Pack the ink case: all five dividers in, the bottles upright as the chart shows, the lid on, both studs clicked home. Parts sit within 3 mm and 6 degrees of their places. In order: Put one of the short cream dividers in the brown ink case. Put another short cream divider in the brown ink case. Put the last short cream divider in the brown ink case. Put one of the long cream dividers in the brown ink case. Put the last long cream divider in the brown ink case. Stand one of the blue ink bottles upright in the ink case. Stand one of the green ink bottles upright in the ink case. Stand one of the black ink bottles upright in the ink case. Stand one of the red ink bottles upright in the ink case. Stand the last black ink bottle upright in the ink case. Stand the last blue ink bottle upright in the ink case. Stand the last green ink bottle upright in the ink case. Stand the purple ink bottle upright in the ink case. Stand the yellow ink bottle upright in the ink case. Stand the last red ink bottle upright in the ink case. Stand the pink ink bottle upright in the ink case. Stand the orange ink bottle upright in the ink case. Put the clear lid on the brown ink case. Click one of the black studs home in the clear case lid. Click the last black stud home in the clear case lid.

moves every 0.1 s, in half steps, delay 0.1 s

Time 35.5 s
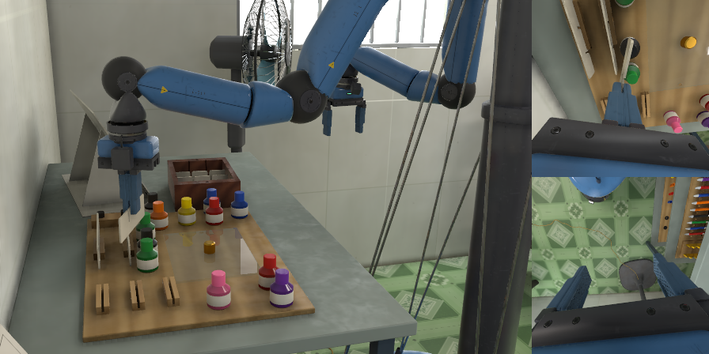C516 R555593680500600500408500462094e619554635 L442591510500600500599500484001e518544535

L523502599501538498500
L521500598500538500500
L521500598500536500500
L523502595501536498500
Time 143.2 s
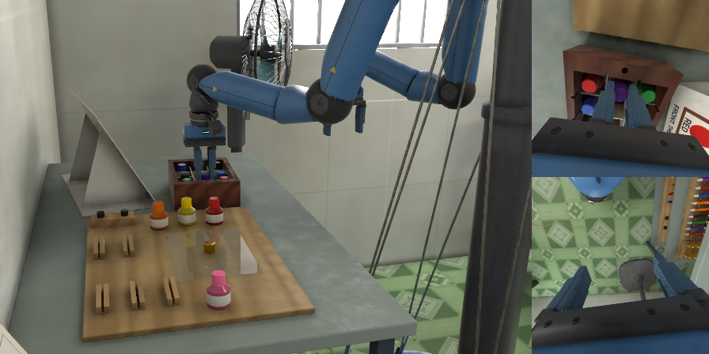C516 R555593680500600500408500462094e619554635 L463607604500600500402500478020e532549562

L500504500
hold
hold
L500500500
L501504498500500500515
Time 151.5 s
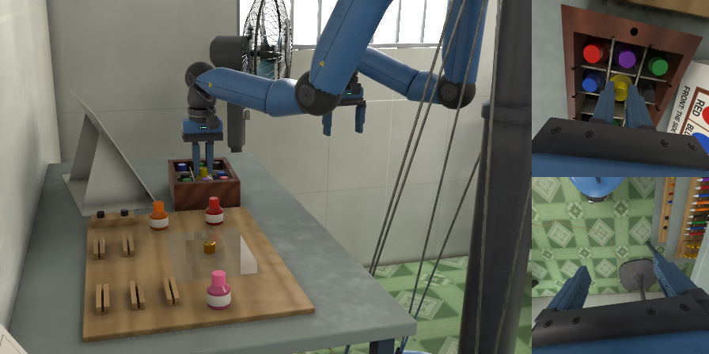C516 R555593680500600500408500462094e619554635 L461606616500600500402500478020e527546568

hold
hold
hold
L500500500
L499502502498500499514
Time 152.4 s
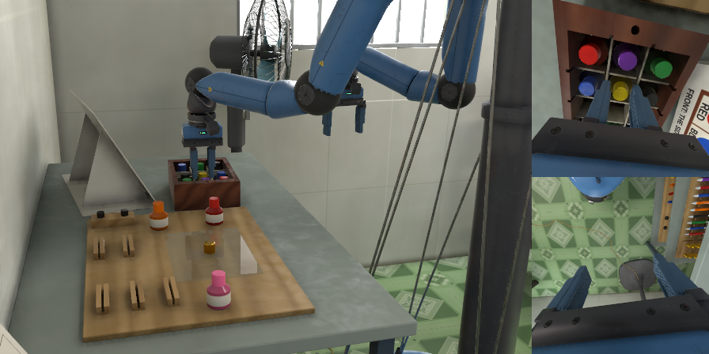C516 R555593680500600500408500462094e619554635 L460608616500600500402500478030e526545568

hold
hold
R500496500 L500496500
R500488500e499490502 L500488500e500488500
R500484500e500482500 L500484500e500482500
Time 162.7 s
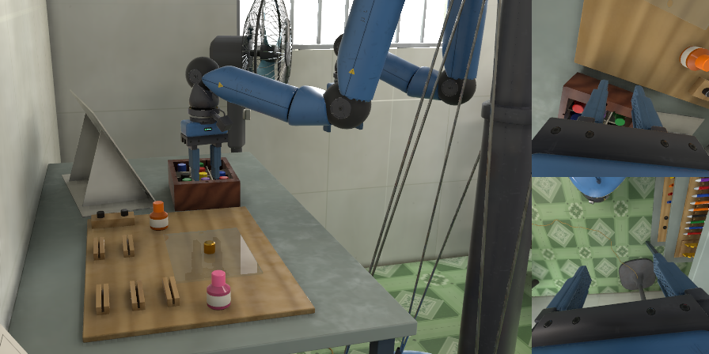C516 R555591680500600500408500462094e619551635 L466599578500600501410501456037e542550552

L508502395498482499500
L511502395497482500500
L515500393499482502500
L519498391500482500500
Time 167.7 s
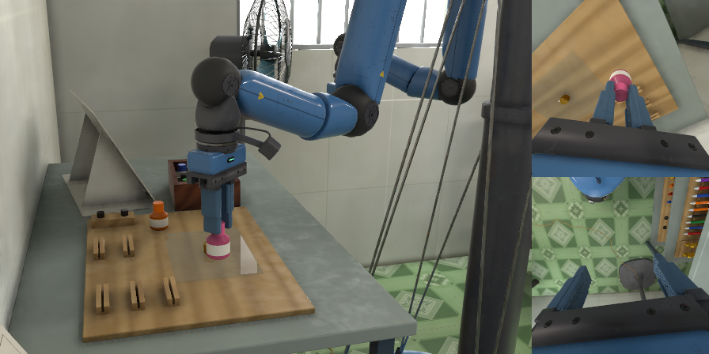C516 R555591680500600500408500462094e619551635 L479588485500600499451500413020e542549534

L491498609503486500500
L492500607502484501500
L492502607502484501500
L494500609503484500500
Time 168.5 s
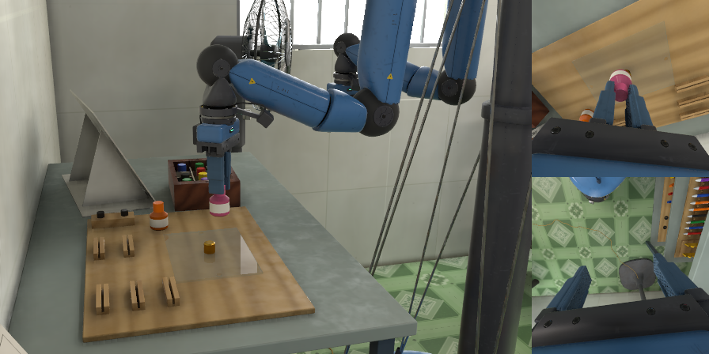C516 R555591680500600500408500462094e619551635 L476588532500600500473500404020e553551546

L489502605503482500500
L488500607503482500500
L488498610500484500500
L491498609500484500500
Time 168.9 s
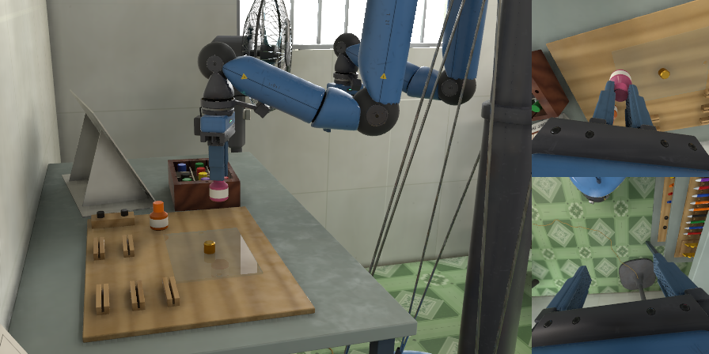C516 R555591680500600500408500462094e619551635 L474588556500600500486500401020e550551547

L494498609503482500500
L490496608503482500500
L488496607502482501500
L488496607502484501500
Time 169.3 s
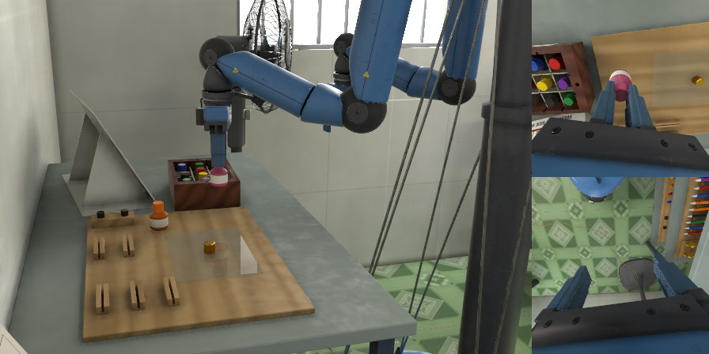C516 R555591680500600500408500462094e619551635 L472588579501600499499499400020e544550552

L490496608503484500500
L492498612503484500500
L491502613502486501500
L488502610500486500500
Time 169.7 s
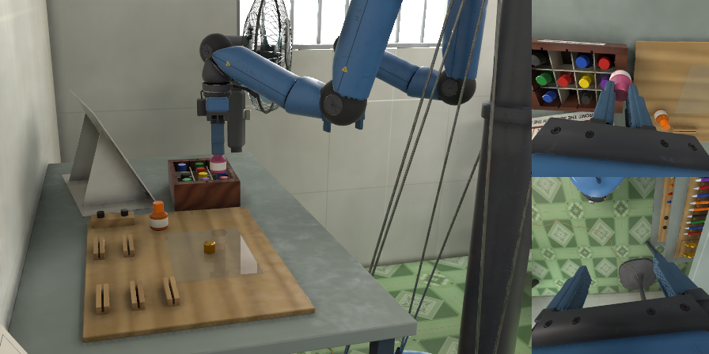C516 R555591680500600500408500462094e619551635 L470588603500600500511500401020e535547562

L487500601500486500500
L488504590502490501500
L493508571503492500500
L496514544
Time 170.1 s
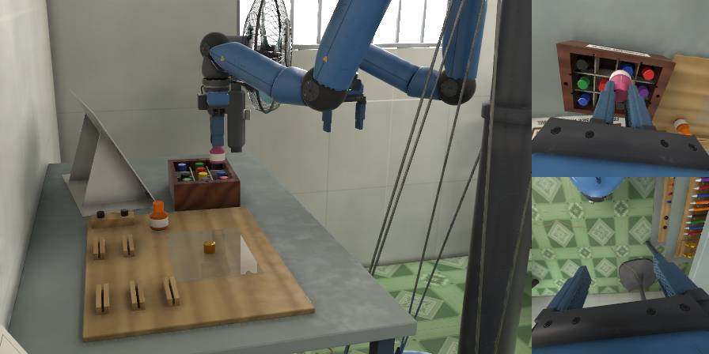C516 R555591680500600500408500462094e619551635 L468589623500600500520500402020e528542573

L499516519
L501510506
hold
hold
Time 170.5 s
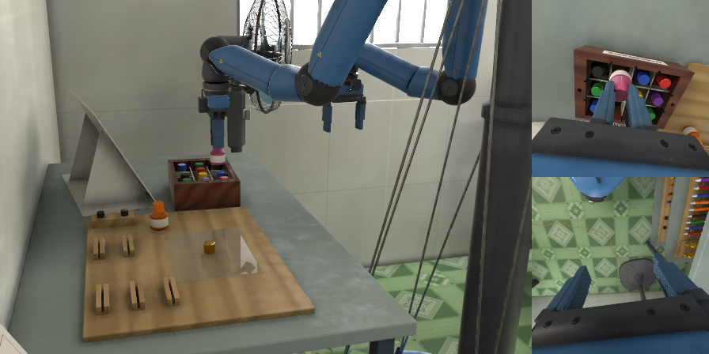C516 R555591680500600500408500462094e619551635 L468591628501600500521500402020e527542574

hold
L501502498
L502508497
L502518497
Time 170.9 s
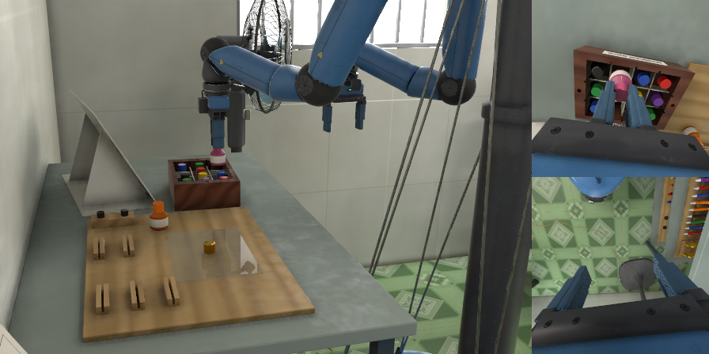C516 R555591680500600500408500462094e619551635 L468592627501600500521500402020e528542574

L501526498
L500534500
L501540498
L501542498
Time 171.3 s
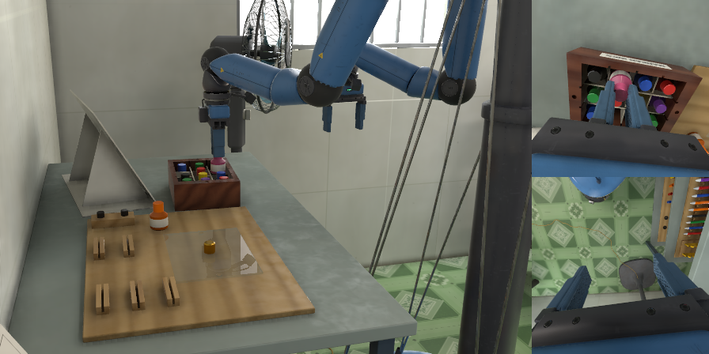C516 R555591680500600500408500462094e619551635 L468600627501600500521500402020e528542573

L501540498
L501532498
L501522498
L503510500
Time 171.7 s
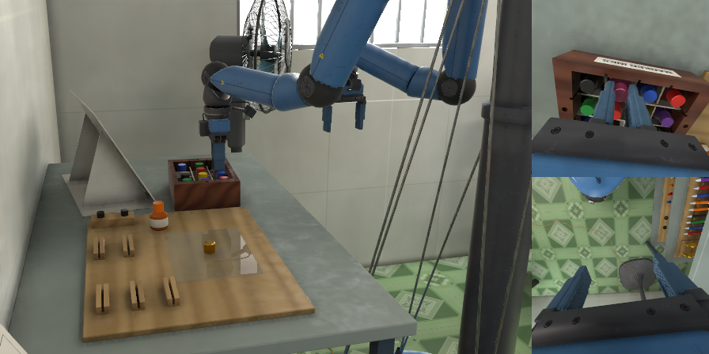C516 R555591680500600500408500462094e619551635 L468607627501600500521500402020e528542573

hold
L500500500
hold
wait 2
L500500503499500502515
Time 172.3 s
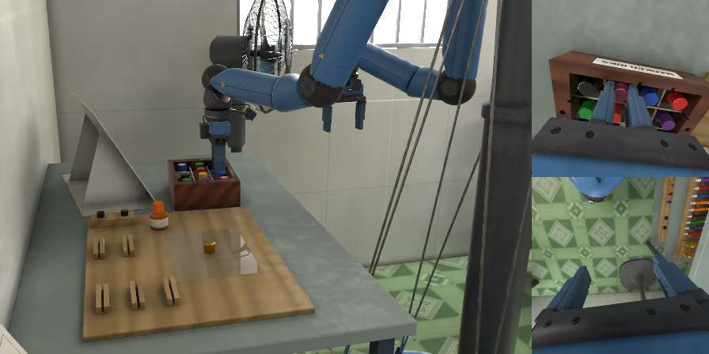C516 R555591680500600500408500462094e619551635 L468608627501600500521500402020e528542573

L500502503499500502510
L500500500500500500500
hold
hold
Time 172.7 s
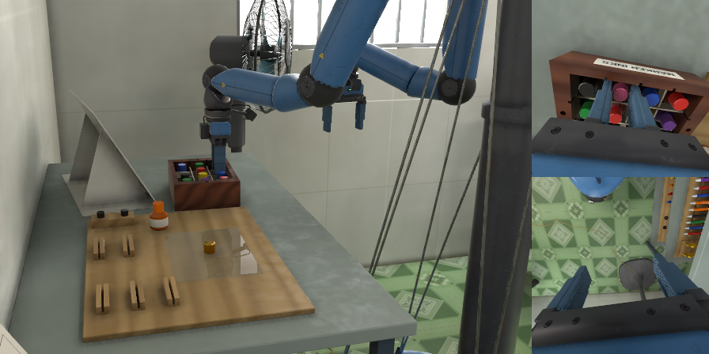C516 R555591680500600500408500462094e619551635 L468608627500600500521500402035e528542573

hold
hold
hold
L502480501
L501460498
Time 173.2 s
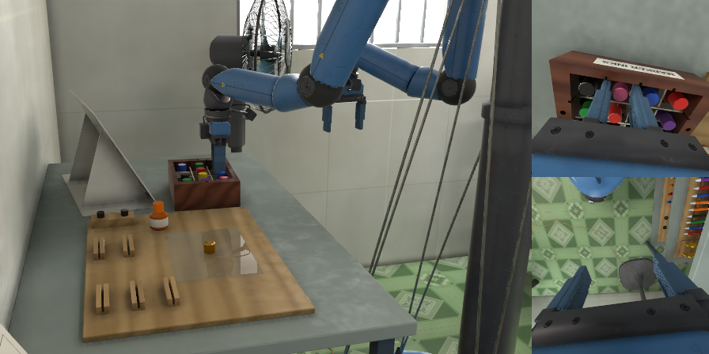C516 R555591680500600500408500462094e619551635 L468606627500600500521500402030e529542573

L494458484
L487468464
L478482438
L470492418500500500508
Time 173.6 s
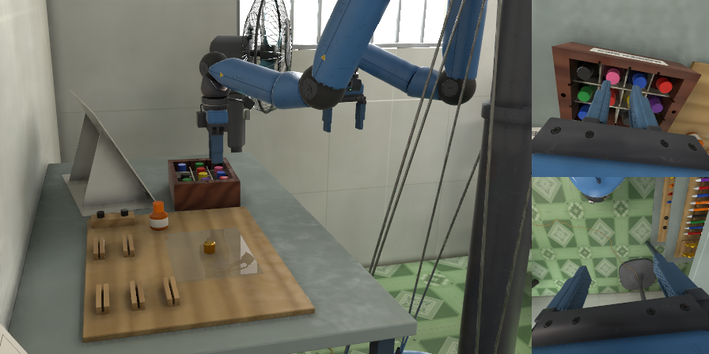C516 R555591680500600500408500462094e619551635 L466599619500600500521500402030e529544569

L468498406
L468498406
L467498408
L464496409
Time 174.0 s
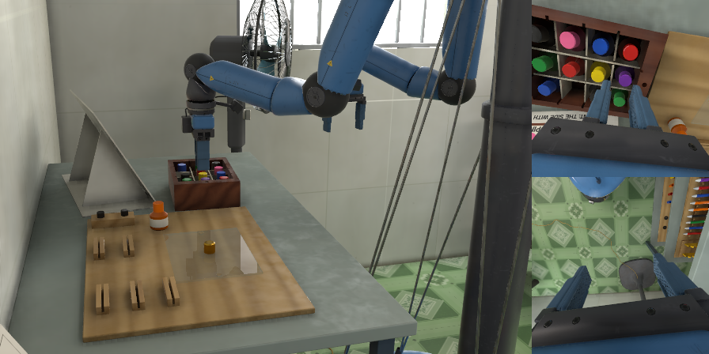C516 R555591680500600500408500462094e619551635 L458599599500600501521501402038e530546561

L464496409
L464496406
L462498405
L462502405
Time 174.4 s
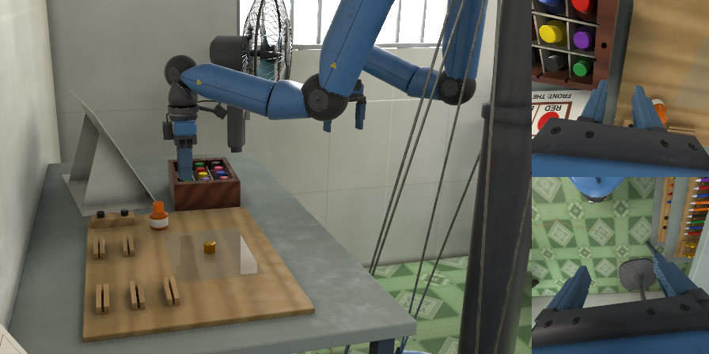C516 R555591680500600500408500462094e619551635 L450598578500600501521501402038e528546555

L466500410
L469498416
L473502431
L478508448
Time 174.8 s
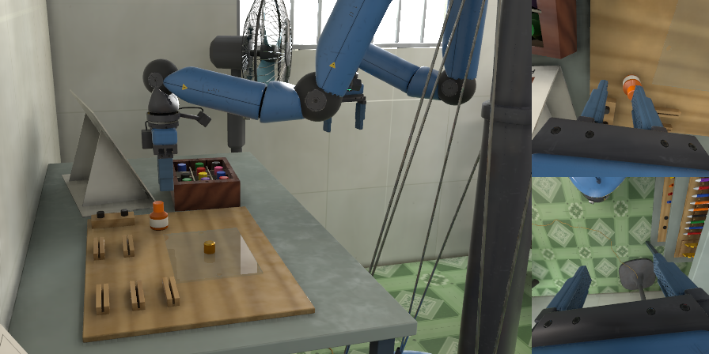C516 R555591680500600500408500462094e619551635 L443598560500600501521501402038e524545550

L488514469
L495518487
L498512496
hold
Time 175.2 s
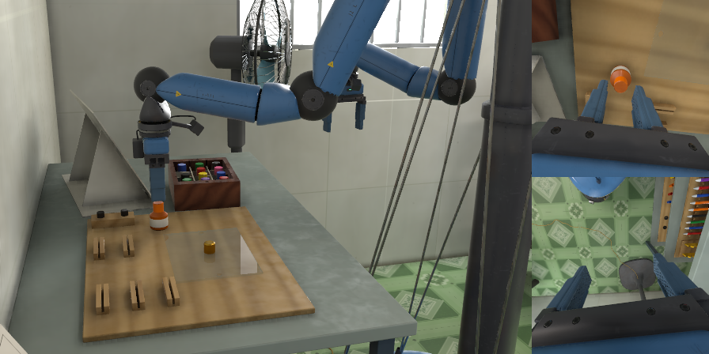C516 R555591680500600500408500462094e619551635 L441602556500600500521500402038e523544549

hold
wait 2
L502510501
L502522501
L503524500
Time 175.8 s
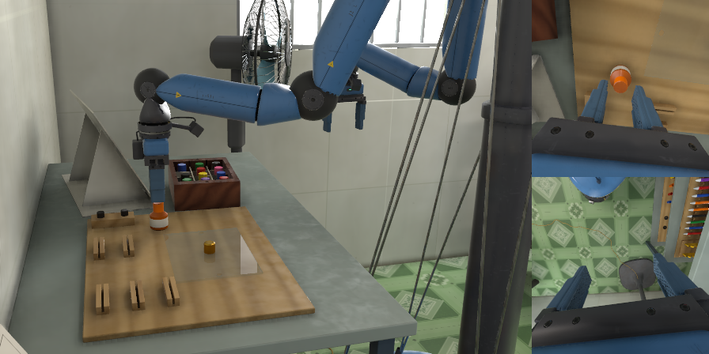C516 R555591680500600500408500462094e619551635 L442603556500600500521500402038e523544549

L503520500
hold
L500502500
L500500500
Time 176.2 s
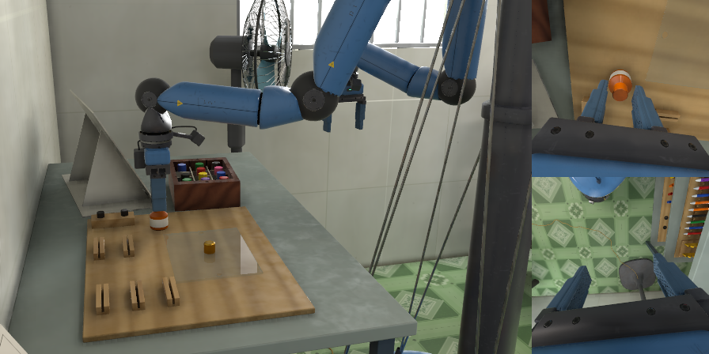C516 R555591680500600500408500462094e619551635 L442607556500600500521500402038e523544549

L500500500500500500462
hold
hold
hold
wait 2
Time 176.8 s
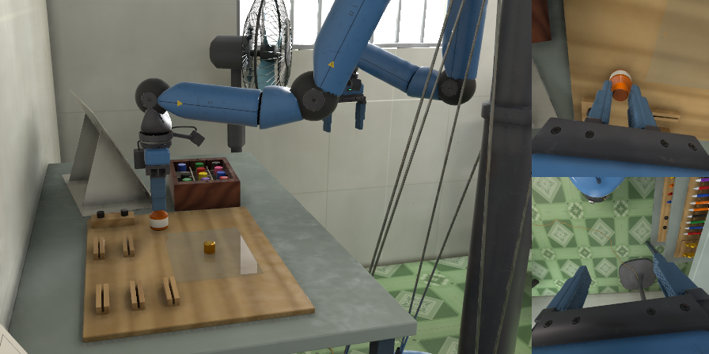C516 R555591680500600500408500462094e619551635 L442607556500600500521500402020e523544549

hold
hold
L500490500
L500472500
L501454498
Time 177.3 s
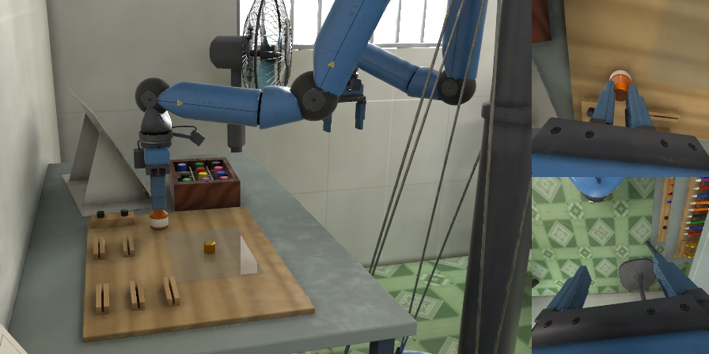C516 R555591680500600500408500462094e619551635 L442605556500600500521500402020e523544549

L502440497
L502440497
L500452500
L499470502
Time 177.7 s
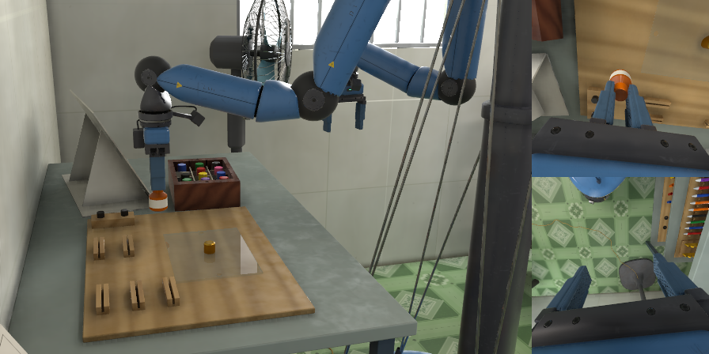C516 R555591680500600500408500462094e619551635 L442593555500600500521500402020e522544549

L497486500
L498496499
hold
hold
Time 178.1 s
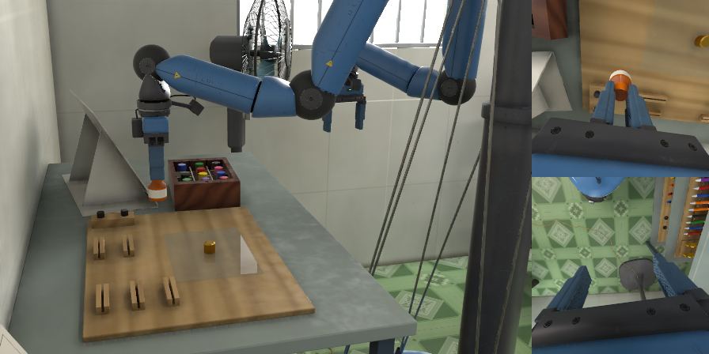C516 R555591680500600500408500462094e619551635 L442591555500600500521500402020e522544549

L501492520
L502484543
L506486568
L507494586
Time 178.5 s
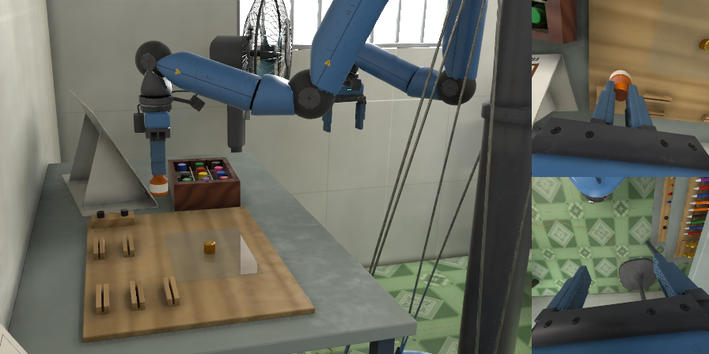C516 R555591680500600500408500462094e619551635 L442588564500600500521500402020e521544552

L507498598
L507500601
L507500601
L510500600
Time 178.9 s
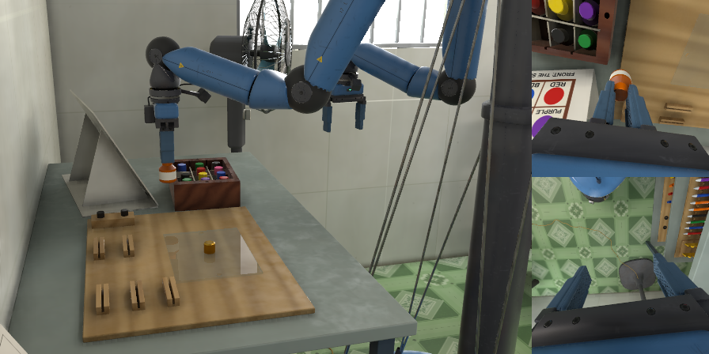C516 R555591680500600500408500462094e619551635 L444588586500600500521500402020e519542560

L512498604
L511498606
L509500602
L507504593
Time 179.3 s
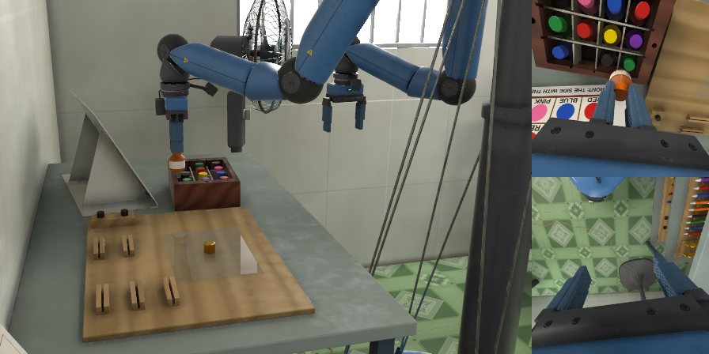C516 R555591680500600500408500462094e619551635 L446589609500600500521500402020e516538570

L506506575
L504506557
L502510536
L501514516
